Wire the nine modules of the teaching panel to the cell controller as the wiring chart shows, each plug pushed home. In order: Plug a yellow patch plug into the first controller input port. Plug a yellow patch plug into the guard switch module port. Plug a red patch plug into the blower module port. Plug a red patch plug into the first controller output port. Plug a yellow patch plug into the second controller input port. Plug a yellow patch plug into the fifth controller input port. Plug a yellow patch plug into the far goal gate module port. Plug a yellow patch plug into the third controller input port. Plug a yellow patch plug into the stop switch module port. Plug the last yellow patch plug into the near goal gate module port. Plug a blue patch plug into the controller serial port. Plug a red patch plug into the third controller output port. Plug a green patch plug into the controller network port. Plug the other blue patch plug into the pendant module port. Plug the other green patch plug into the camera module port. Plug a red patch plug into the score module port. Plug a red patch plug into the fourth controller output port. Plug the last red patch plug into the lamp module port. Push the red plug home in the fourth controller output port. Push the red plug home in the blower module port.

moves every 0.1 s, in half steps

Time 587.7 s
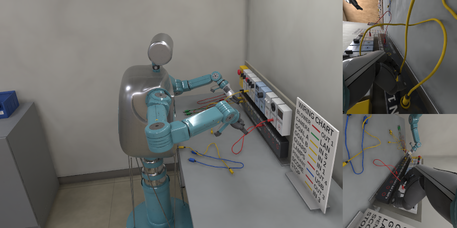C526 R568672552566575506491500600012t518528606i517566607m507543574e478638492 L591712712567574506491500600002t517465606i518441608m506456574e491688741

L500500500500500500500t501499500i501505500
Lt500498500i500505500
Lt500497500i500499500
L501500501t500501500i500501499
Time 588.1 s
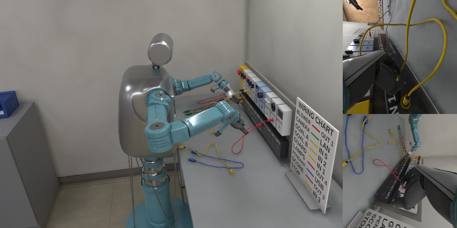C526 R568672552566575506491500600012t518528606i517566607m507543574e478638492 L591712712567574506491500600000t518464607i519445609m506456575e491688741

L504500501t501496497i502507496m500500498
L508500500t501491494i502513493m500500497
L510500501t502485491i503516490
L511500503m500500497
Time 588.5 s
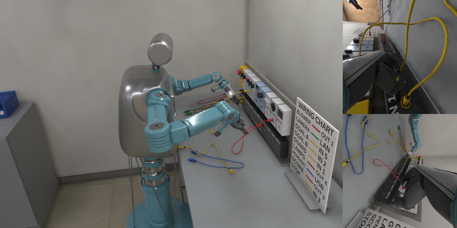C526 R568672552566575506491500600012t518528606i517566607m507543574e478638492 L591712712566575506491500600000t519463605i521447607m506456572e492688740

L513498501m500500497
L517496502i502514491m500500497
L521496504m500500497
L521496504m500500497
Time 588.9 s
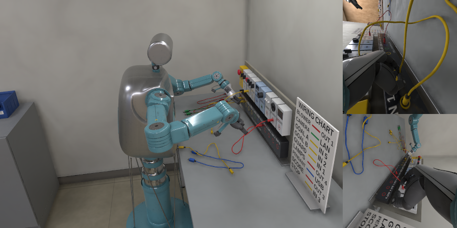C526 R567672552566574506491500600012t518528606i517566607m507543574e478638492 L592712712566575506492500600000t518462604i520447607m506456569e493688740

L518494504
L523494505m500500497
hold
hold
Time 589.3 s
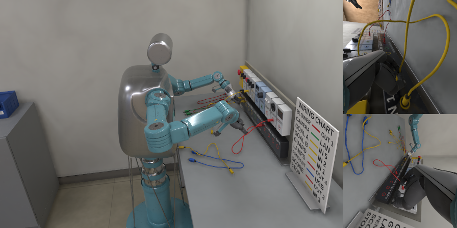C526 R567671552567574506491500600012t518528606i517566607m507543574e478638492 L593713712566575505492500600000t519462604i520447606m506456565e494688739

Lm500499498
Lt501487494i502513493
L514494505t500492497i501507496m500500501
L509496503t499502501i499496500m500501507
L504498501500500500500t499507503i498488502m500500508
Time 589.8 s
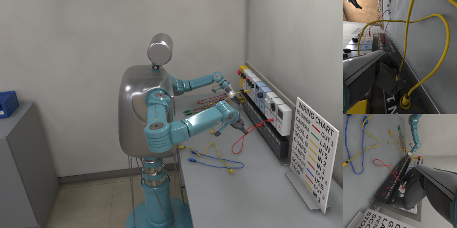C526 R567672552566574506491500600012t518528606i517566607m507543574e478638492 L593713712566575506491500600000t519462604i520446606m506456566e493688740

L500498500t498510503i498487502m500500506
L487492499t498510503i497487502m500500505
L469482495500500497500i499495500
L450468494t500501500i499500500
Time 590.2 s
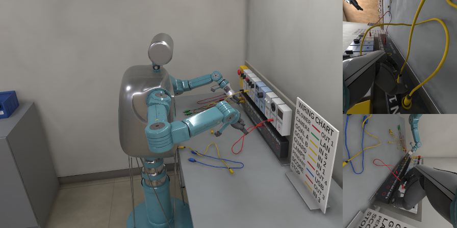C526 R568672552566575506491500600012t518528606i517566607m507543574e478638492 L590710711567574506492500600014t517473607i517432608m506456574e490688742

L438456496i500502500
L434446500
L434440506
L435434516
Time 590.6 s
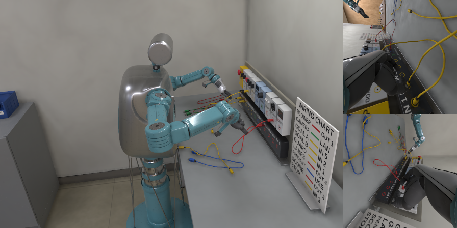C526 R568672552566575506491500600012t518528606i517566607m507543574e478638492 L576699712567574506491500600012t517472606i517434608m506456574e479683749

L437432523e456462532
L441430527e457464528
L444430530e460466522
L444432530e464472515
